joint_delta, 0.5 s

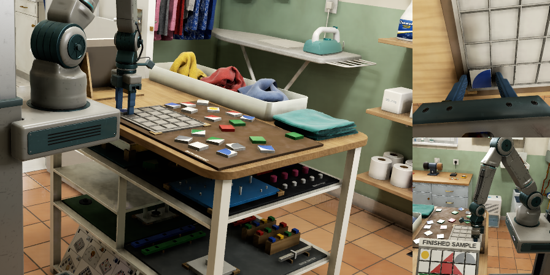R joints -13 32 8 133 -14 15 40, 397 123 31, 0 1 -100, -11 -99 -1, 57. Torso joints 529. Base. Camera -800 -1265 523, 72 62 -30, 67 -74 8

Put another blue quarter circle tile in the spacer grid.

R557478545436497594458500 B500500500
